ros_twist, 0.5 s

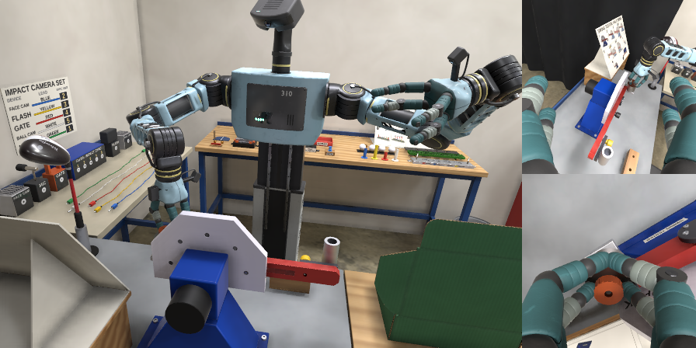R 544 -169 1052, 0 -1 -100, 47 88 -1, 0, tips 19 -5 127, 19 5 126, -19 19 131, -19 -21 131. L 542 305 1379, 39 -87 -30, -87 -45 20, 112, tips 18 66 131, 19 -66 131, -19 -66 131, -19 66 131. Base. Camera 1203 191 1513, -90 -19 -39, -22 97 4

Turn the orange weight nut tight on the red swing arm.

right_twist: {linear: {x: -0.002, y: -0.033, z: 0.005}, angular: {x: 0.02, y: 0.00, z: 1.72}}
right_gripper: {position: 0.034}
right_thumb: {thumb_x: 0.000, thumb_y: -0.063, thumb_z: 0.022}
right_index: {index_x: 0.000, index_y: 0.079, index_z: 0.035}
right_middle: {middle_x: 0.000, middle_y: 0.089, middle_z: 0.040}
right_ring: {ring_x: 0.000, ring_y: -0.082, ring_z: 0.039}
left_twist: {linear: {x: -0.001, y: 0.000, z: 0.000}, angular: {x: 0.00, y: 0.00, z: 0.00}}
left_gripper: {position: 0.112}
left_thumb: {thumb_x: 0.000, thumb_y: 0.000, thumb_z: 0.000}
left_index: {index_x: 0.000, index_y: 0.000, index_z: 0.000}
left_middle: {middle_x: 0.000, middle_y: 0.000, middle_z: 0.000}
left_ring: {ring_x: 0.000, ring_y: 0.000, ring_z: 0.000}
cmd_vel: {linear: {x: 0.000, y: 0.000}, angular: {z: 0.000}}
